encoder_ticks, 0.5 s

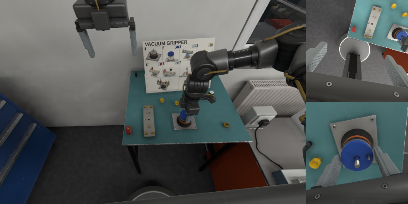R joints 96 27 -116 108 -67 -2 80, 483 -205 70, 0 0 -100, -100 1 0, 63. L joints 152 0 -139 96 -35 57 -173, 491 78 421, 0 0 -100, 0 -100 0, 110. Torso joints 759. Base. Camera 126 -7 629, 63 -5 -78, -9 -100 0
3144,2357,730,3281,1289,2028,2959,63,3780,2049,467,3143,1654,2700,85,110,759,0,0,2048

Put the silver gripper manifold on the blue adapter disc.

3176,2356,745,3301,1269,2056,2955,73,3797,2092,465,3196,1637,2678,108,110,760,0,0,2048
